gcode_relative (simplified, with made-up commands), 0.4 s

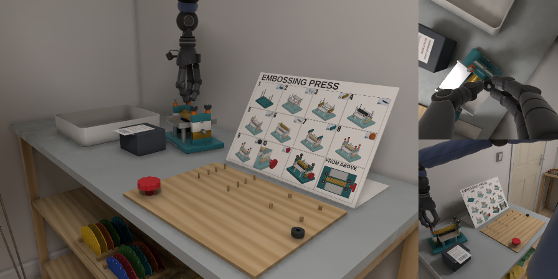R 836 101 160, 0 0 -100, 89 46 0, 13, tips 0 -20 176, 15 15 177, -15 15 178. Base. Camera 107 -975 389, 58 76 -29, 79 -61 0

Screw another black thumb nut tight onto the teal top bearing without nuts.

G91 G1 X0.0 Y0.0 Z0.0 A0.0 B0.0 C0.0 S25.9
M100 (thumb) 0.0 -7.2 0.5
M100 (index) 0.0 8.2 0.4
M100 (middle) 0.0 9.5 0.4
